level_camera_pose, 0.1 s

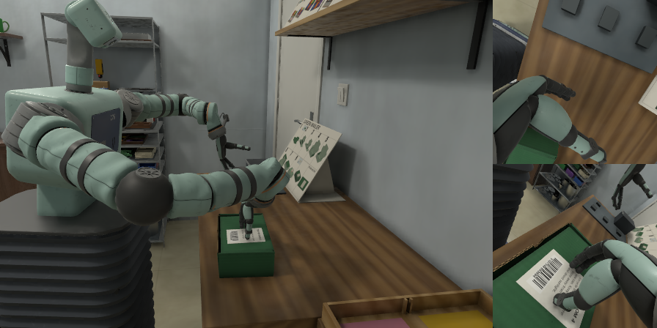R 6 395 793, -10 99 0, -18 -2 98, 45, tips 13 11 105, 18 68 106, 4 69 106. L -11 303 1138, 89 42 -16, 42 -91 -8, 81, tips 13 11 103, 17 -86 105, 4 -90 105. Camera 1276, 0 27 96, 100 -2 0
R501599448490599500482498598045t500500500i500500500m500500500 L497576535589542484542409492081t500500500i500500500m500500500

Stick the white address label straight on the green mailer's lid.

R501600448489599500482498598044m500499500 Li500497499
